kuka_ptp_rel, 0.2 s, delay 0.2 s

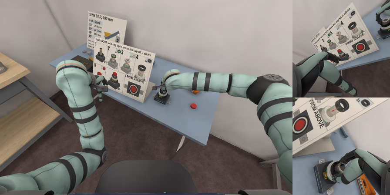R joints 71 42 -82 93 60 -74 102, 544 -102 945, 0 1 -100, 100 0 0, 35, tips 11 15 104, 17 63 105, 3 63 105. L joints 28 -7 6 129 56 -156 62, 432 193 1064, 0 0 -100, -100 0 0, 81, tips 13 10 103, 18 -89 104, 3 -90 105. Torso joints 340. Base. Head 0 50. Camera 90 0 1463, 61 0 -79, 0 -100 0

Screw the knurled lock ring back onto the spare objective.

R: PTP_REL {A1 0.14, A2 -0.67, A3 0.15, A4 -0.37, A5 0.83, A6 -1.95, A7 2.25}
R: GRIP(20.4)
